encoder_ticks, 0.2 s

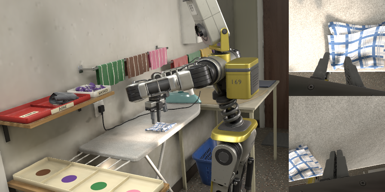R joints 76 35 -87 80 88 -91 -136, 473 -191 940, -20 0 -98, 0 -100 0, 2. L joints 77 17 -92 94 77 -85 65, 415 16 941, 1 1 -100, -23 -97 -1, 32. Torso joints 489. Base. Camera -519 1483 1513, 55 -80 -24, -84 -54 -10
2913,2450,1060,2953,3048,1011,501,2,2929,2241,997,3118,2922,1077,2787,32,489,0,0,2048

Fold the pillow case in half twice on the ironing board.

2913,2450,1060,2954,3048,1011,501,6,2933,2227,988,3127,2915,1077,2704,32,489,0,0,2048
